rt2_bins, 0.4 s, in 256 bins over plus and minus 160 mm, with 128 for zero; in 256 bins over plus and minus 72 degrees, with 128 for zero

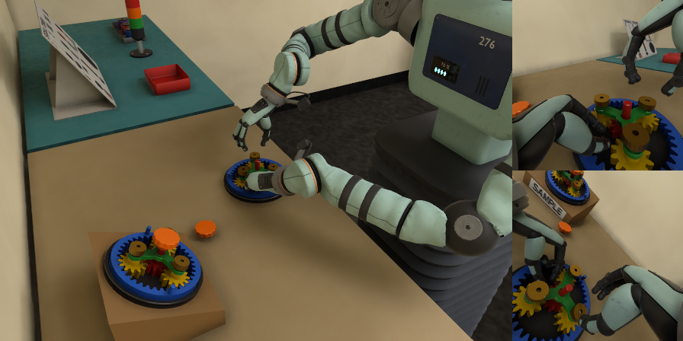R 407 -259 86, 0 0 -100, 100 -9 0, 35, tips 13 16 104, 18 64 105, 4 63 105. L 432 -185 21, -26 -62 -74, -92 39 0, 2, tips 10 -28 105, 14 -49 105, 5 -37 62. Base. Camera 765 489 620, -35 -72 -60, -90 44 0

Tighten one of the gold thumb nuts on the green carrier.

0 128 128 130 128 128 128 143 128 128 128 128 128 128 128 128 128 128 126 127 128 128 129 253 129 128 127 128 128 128 128 128 128 128 128 128
